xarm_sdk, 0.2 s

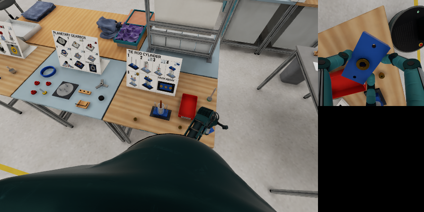R 458 -196 916, 0 1 -100, -61 79 1, 58, tips 0 -51 153, 27 15 150, -27 15 150. Base. Camera 95 13 1720, 48 11 -87, 21 -98 0
arm.set_servo_cartesian([457.6, -196.1, 915.8, 179.6, 0.0, -142.3])
arm.set_gripper_position(333)
arm.move_thumb(0.0, -50.5, 152.8)
arm.move_index(26.6, 15.4, 150.1)
arm.move_middle(-26.5, 15.3, 150.2)
base.move(0.0, 0.0, 0.0)

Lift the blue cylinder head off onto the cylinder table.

arm.set_servo_cartesian([457.0, -196.6, 891.9, 180.3, 0.2, -142.7])
arm.set_gripper_position(249)
arm.move_thumb(0.0, -13.2, 142.4)
arm.move_index(4.0, 1.8, 138.5)
arm.move_middle(-3.0, 1.8, 138.5)
